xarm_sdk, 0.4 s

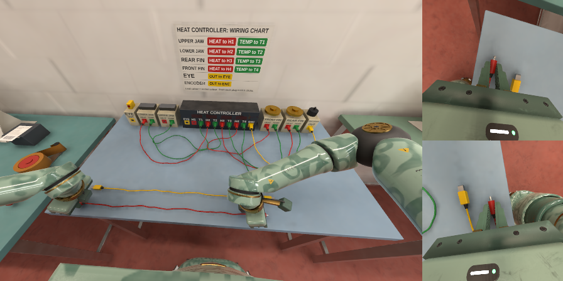R 292 -155 15, 0 -43 -90, -100 0 0, 12. L 294 487 15, 1 43 -90, 100 -1 1, 12. Base. Camera 141 5 535, 68 4 -73, 6 -100 0
right.set_servo_cartesian([292.1, -155.3, 15.1, -179.8, -25.2, -90.1])
right.set_gripper_position(94)
left.set_servo_cartesian([294.0, 487.2, 15.3, 179.2, -25.5, 90.0])
left.set_gripper_position(97)
base.move(0.0, 0.0, 0.0)

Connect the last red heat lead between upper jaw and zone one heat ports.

right.set_servo_cartesian([306.5, -151.5, 54.4, -179.8, -25.1, -81.6])
right.set_gripper_position(0)
left.set_servo_cartesian([315.0, 460.0, 60.7, 178.6, -25.5, 82.5])
left.set_gripper_position(2)
base.move(0.0, 0.1, 0.0)
